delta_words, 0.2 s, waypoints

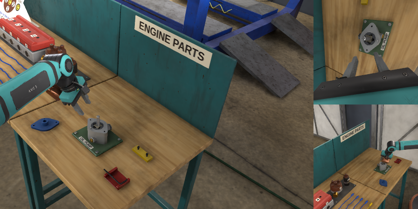R -200 779 981, 34 92 22, -30 32 -90, 47. Camera 930, 7 60 80, 99 -11 0

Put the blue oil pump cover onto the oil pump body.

R left 39 down 14 away 10 tipaway 7 cw 24 tipleft 10
